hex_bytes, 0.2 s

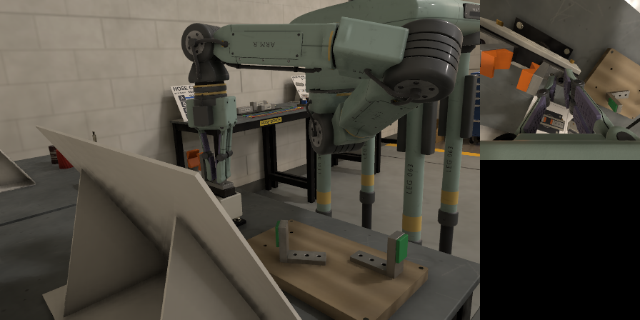R -59 186 666, 0 100 0, 92 0 -39, 14. Base. Camera 315, -2 24 97, 100 7 0

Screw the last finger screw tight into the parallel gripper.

7F28028027F5808332E21800800800
